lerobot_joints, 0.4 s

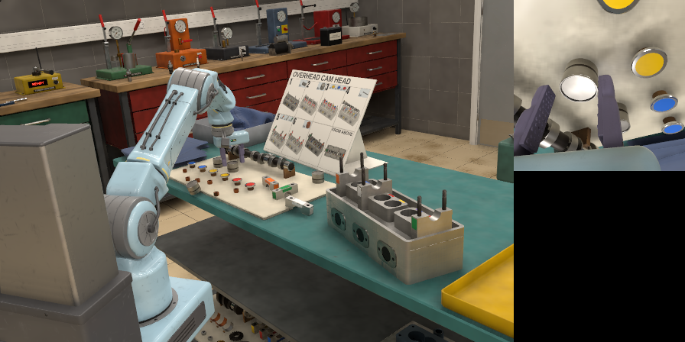R joints -2 57 18 57 -39 81 -48, 723 106 45, 0 -1 -100, -68 74 0, 46. Torso joints 405. Base. Camera -688 -627 535, 87 39 -32, 38 -92 -9
{"j1.pos": -1.7, "j2.pos": 57.3, "j3.pos": 17.6, "j4.pos": 57.0, "j5.pos": -39.2, "j6.pos": 80.5, "j7.pos": -47.8, "grip.pos": 64, "t1.pos": 405.0, "forward.pos": 0.0, "left.pos": 0.0, "turn_left.pos": 0.0}

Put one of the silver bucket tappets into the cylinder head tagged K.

{"j1.pos": -1.6, "j2.pos": 57.6, "j3.pos": 17.6, "j4.pos": 57.3, "j5.pos": -39.0, "j6.pos": 79.7, "j7.pos": -47.5, "grip.pos": 64, "t1.pos": 405.0, "forward.pos": 0.0, "left.pos": 0.0, "turn_left.pos": 0.0}
